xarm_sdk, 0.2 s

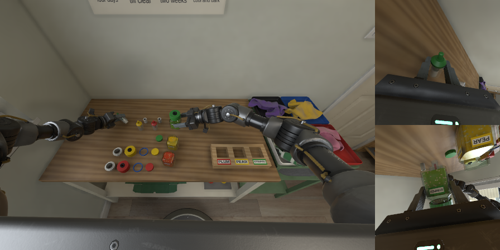R 596 62 117, 17 88 -44, -98 19 0, 58. L 682 424 41, 75 -36 -56, 12 -75 65, 33. Base. Camera 126 2 680, 62 1 -79, 2 -100 0
right.set_servo_cartesian([596.2, 62.5, 117.1, -179.7, 63.9, -100.8])
right.set_gripper_position(446)
left.set_servo_cartesian([682.3, 424.0, 41.0, 130.5, -30.8, 40.3])
left.set_gripper_position(256)
base.move(0.0, 0.0, 0.0)

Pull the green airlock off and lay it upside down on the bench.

right.set_servo_cartesian([596.0, 62.4, 117.7, -179.7, 64.0, -100.8])
right.set_gripper_position(345)
left.set_servo_cartesian([677.9, 415.8, 42.5, 136.4, -42.7, 36.8])
left.set_gripper_position(181)
base.move(0.1, 0.0, 0.0)
